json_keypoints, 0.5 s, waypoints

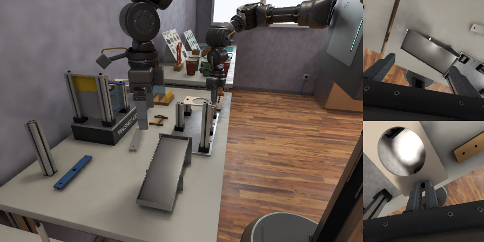R 516 -218 904, 0 0 -100, -28 -96 0, 9. L 609 315 1068, 0 0 -100, 30 -95 0, 110. Base. Camera 385 748 1301, 26 -84 -47, -95 -30 1
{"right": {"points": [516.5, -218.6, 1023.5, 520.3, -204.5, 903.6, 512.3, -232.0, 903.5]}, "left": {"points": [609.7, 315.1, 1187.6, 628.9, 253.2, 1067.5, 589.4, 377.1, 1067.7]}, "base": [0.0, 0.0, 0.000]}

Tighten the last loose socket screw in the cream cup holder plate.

{"right": {"points": [516.2, -218.2, 1024.5, 526.3, -216.4, 904.5, 506.6, -219.6, 904.4]}, "left": {"points": [609.5, 315.4, 1187.0, 629.0, 253.6, 1066.9, 589.4, 377.4, 1067.1]}, "base": [0.2, 0.0, 0.001]}
